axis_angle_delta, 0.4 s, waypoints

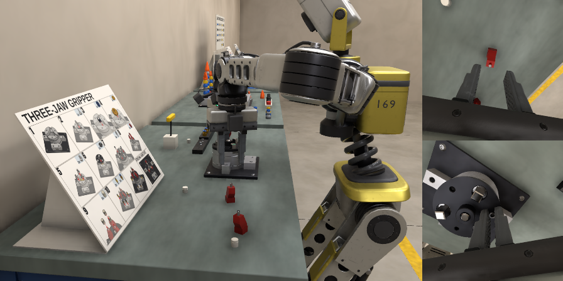R 362 -47 945, 0 0 -100, 71 -71 0, 8. L 315 237 971, 0 0 -100, -95 -30 0, 36. Base. Camera 242 1135 1257, 13 -96 -26, -99 -13 0

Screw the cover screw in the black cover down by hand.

right position: 0.2 0.1 -0.1; rotation: 0.00 0.00 -1.00 48.7; gripper: 0.0
left position: 0.0 0.0 -0.1; rotation: -0.08 0.99 -0.14 0.1
base: 0.0 0.0 0.0
